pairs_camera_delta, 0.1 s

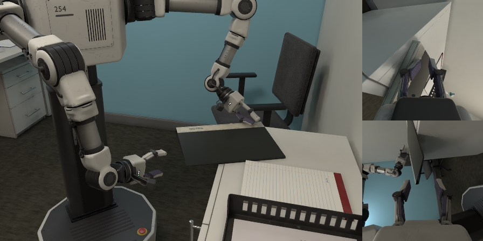R -69 137 1059, 67 -7 74, -19 95 26, 58. L 282 3 1306, 67 71 -22, 43 -61 -66, 29. Camera 623, 1 -89 -45

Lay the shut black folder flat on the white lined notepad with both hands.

R: position x=+45 y=+7 z=+11 rotation rx=+3.0 ry=+8.3 rz=+0.3 | L: position x=+1 y=+1 z=+1 grip=-1
